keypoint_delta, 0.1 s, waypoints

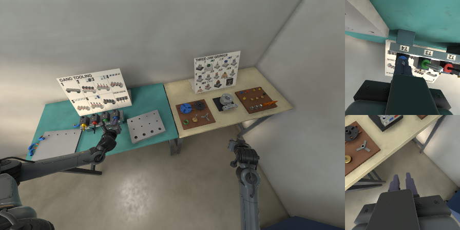R 380 692 215, 26 79 56, 95 -11 -29, 20. L -402 719 371, -20 42 88, -97 1 -23, 5. Base. Head 15 60. Camera 1675, 0 86 51, 100 0 0

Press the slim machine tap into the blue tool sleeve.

R501499502499500500499501500 L502501505508498503499498500 B500500500 E497500
